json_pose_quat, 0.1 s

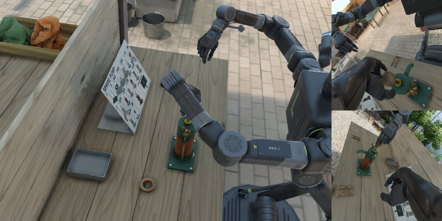R 448 -310 1103, 4 8 -100, 53 84 9, 10, tips 15 29 124, 15 64 126, 7 44 74, -9 40 66, -21 39 59. L 492 -2 1071, 0 0 -100, 57 82 0, 40, tips 15 -9 124, 15 -85 125, 6 -43 74, -10 -40 63, -21 -39 58. Base. Camera 492 947 2000, 7 -70 -71, -99 -16 6
{"right": {"position": [0.448, -0.310, 1.103], "rotation": [0.010, 0.276, 0.960, 0.043], "gripper": 0.010, "thumb": [0.015, 0.029, 0.124], "index": [0.015, 0.064, 0.126], "middle": [0.007, 0.044, 0.074], "ring": [-0.009, 0.040, 0.066], "little": [-0.021, 0.039, 0.059]}, "left": {"position": [0.492, -0.002, 1.071], "rotation": [0.001, -0.297, -0.955, 0.000], "gripper": 0.040, "thumb": [0.015, -0.009, 0.124], "index": [0.015, -0.085, 0.125], "middle": [0.006, -0.043, 0.074], "ring": [-0.010, -0.040, 0.063], "little": [-0.021, -0.039, 0.058]}, "base": [0.000, 0.000, 0.000]}

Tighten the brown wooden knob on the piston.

{"right": {"position": [0.449, -0.310, 1.102], "thumb": [0.015, 0.030, 0.125], "index": [0.014, 0.064, 0.126], "ring": [-0.010, 0.040, 0.066]}, "left": {"position": [0.492, -0.002, 1.091], "rotation": [0.000, -0.297, -0.955, 0.000], "thumb": [0.015, -0.010, 0.124], "middle": [0.006, -0.044, 0.074], "ring": [-0.010, -0.040, 0.064], "little": [-0.021, -0.039, 0.060]}}
